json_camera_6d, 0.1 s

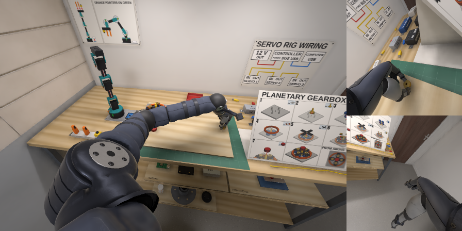R 534 353 11, 0 77 64, 79 -40 47, 96, tips 15 -12 123, 21 106 124, 4 106 125, -13 107 122, -28 104 102. L 271 57 744, 0 77 64, -76 42 -49, 8, tips 15 -30 124, 15 -61 125, 7 -44 69, -10 -40 61, -21 -40 56. Base. Head 52 40. Camera 546, 0 -77 -64
{"right": {"position": [0.534, 0.353, 0.011], "rotation": [-0.617, -0.505, 0.603, 0.787, -0.396, 0.474], "gripper": 0.096, "thumb": [0.015, -0.012, 0.123], "index": [0.021, 0.106, 0.124], "middle": [0.004, 0.106, 0.125], "ring": [-0.013, 0.107, 0.122], "little": [-0.028, 0.104, 0.102]}, "left": {"position": [0.271, 0.057, 0.744], "rotation": [0.644, 0.491, -0.586, -0.765, 0.416, -0.491], "gripper": 0.008, "thumb": [0.015, -0.030, 0.124], "index": [0.015, -0.061, 0.125], "middle": [0.007, -0.044, 0.069], "ring": [-0.010, -0.040, 0.061], "little": [-0.021, -0.040, 0.056]}, "base": [0.000, 0.000, 0.000], "head": [0.905, 0.696]}

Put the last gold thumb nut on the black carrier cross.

{"right": {"position": [0.534, 0.353, 0.011], "rotation": [-0.617, -0.505, 0.603, 0.787, -0.396, 0.474], "gripper": 0.096, "thumb": [0.015, -0.012, 0.123], "index": [0.021, 0.106, 0.124], "middle": [0.004, 0.106, 0.125], "ring": [-0.013, 0.107, 0.122], "little": [-0.028, 0.104, 0.102]}, "left": {"position": [0.270, 0.051, 0.740], "rotation": [0.644, 0.491, -0.586, -0.765, 0.416, -0.492], "gripper": 0.000, "thumb": [0.016, -0.041, 0.121], "index": [0.017, -0.050, 0.122], "middle": [0.007, -0.044, 0.067], "ring": [-0.010, -0.040, 0.059], "little": [-0.021, -0.040, 0.054]}, "base": [0.000, 0.000, 0.000], "head": [0.905, 0.696]}
